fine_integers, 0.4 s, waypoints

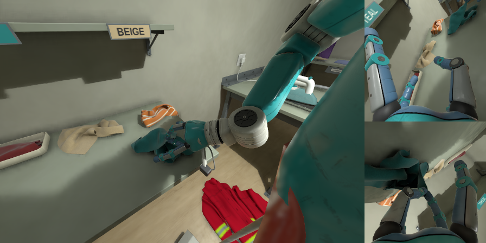R 346 -216 866, 80 38 -47, 42 21 88, 0, tips 0 -4 121, 75 0 122, 0 4 120, -76 0 121. L 454 186 970, 47 -83 -31, -87 -49 0, 50, tips 0 32 123, 96 0 108, 0 -31 124, -96 0 109. Base. Head -45 38. Camera 137 -61 1134, 56 -56 -62, -71 -71 0
34616,-21552,86616,12236,19479,11692,0,0,-422,12099,7519,0,12213,0,367,12050,-7645,0,12145,45363,18636,96957,18596,-10897,13469,4967,0,3167,12325,9647,0,10836,0,-3140,12365,-9630,0,10852,0,0,0,-7853,6632

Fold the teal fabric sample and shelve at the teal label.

34579,-21633,87417,12239,19485,11688,0,0,1944,10113,7505,0,12223,0,-2787,8947,-7524,0,12218,45351,18566,97883,18597,-10898,13469,4985,0,3175,12323,9649,0,10850,0,-3063,12358,-9654,0,10847,-2,-1,-1,-7849,6631
